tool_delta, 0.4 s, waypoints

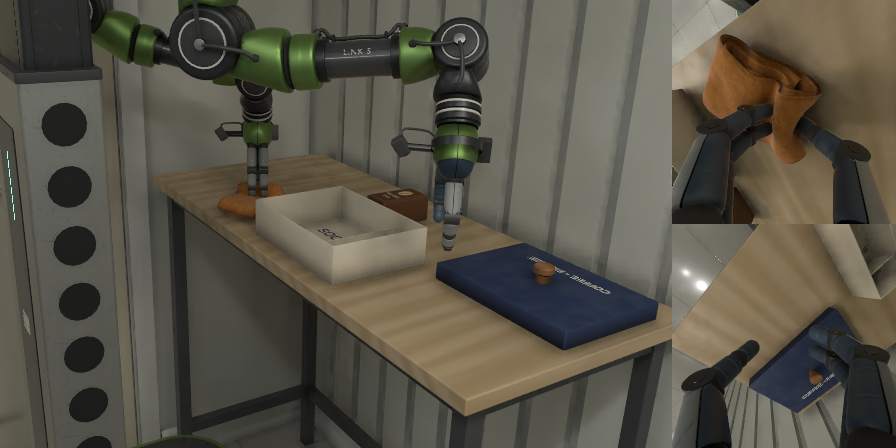R 167 360 1009, 1 98 17, 9 -17 98, 55, tips 0 -36 146, 12 35 146, -12 36 146. L -143 469 1493, 3 96 -28, -9 28 96, 20, tips 0 18 144, 12 -19 146, -12 -19 146. Base. Camera 497, 1 34 94, 100 -3 0

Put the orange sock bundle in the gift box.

R500500500500500500499t500500500i500500500m500500500 L501494497484501500490t500495499i500504499m500504499 B500500500
